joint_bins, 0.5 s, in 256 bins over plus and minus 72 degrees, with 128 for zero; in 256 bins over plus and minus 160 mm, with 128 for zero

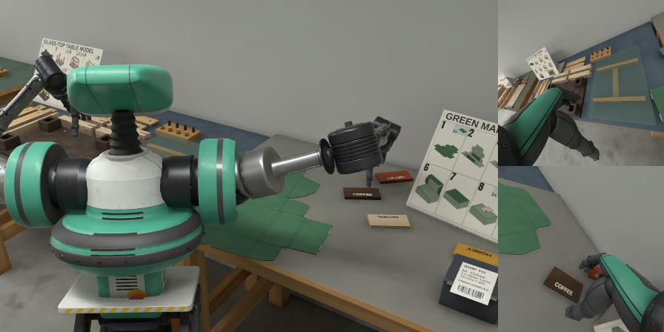R joints 51 120 -58 95 131 -37 -28, 409 -619 885, 0 1 -100, 100 -7 0, 80, tips 15 -1 124, 24 94 125, 6 95 125, -10 40 66, -22 39 60. L joints 82 57 -27 131 73 -114 53, 439 217 1051, 0 0 -100, -100 0 0, 96, tips 15 12 123, 21 -106 124, 4 -106 125, -13 -107 122, -28 -104 102. Torso joints 155. Base. Camera -888 -276 1629, 88 1 -48, 0 -100 -2

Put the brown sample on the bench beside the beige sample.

125 125 133 126 125 127 132 214 128 128 128 128 128 128 128 128 128 128 128 128 128 128 128 128 128 128 128 128 128 128 255 128 128 128 128 128 128 128 128 128 128 128 128 128 128 128 128 128 128 128
